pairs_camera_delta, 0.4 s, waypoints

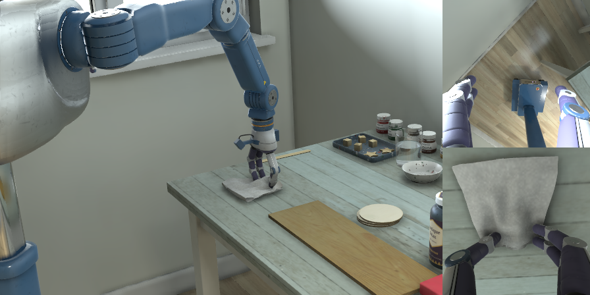R 120 85 1910, 7 93 35, -45 -29 85, 52, tips 0 -34 145, 12 35 146, -12 35 146. L -449 -236 2075, 8 94 34, 95 4 -32, 126, tips 0 75 145, 12 -74 147, -12 -74 147. Camera 759, -8 -94 -34

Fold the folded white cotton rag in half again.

R: position x=+19 y=-4 z=+13 rotation rx=-0.2 ry=+0.0 rz=+0.0 grip=-14 thumb thumb_x=+0 thumb_y=+7 thumb_z=+0 index index_x=+0 index_y=-8 index_z=+0 middle middle_x=+0 middle_y=-7 middle_z=+0 | L: position x=+1 y=+0 z=+1 rotation rx=+0.1 ry=+0.0 rz=+0.0
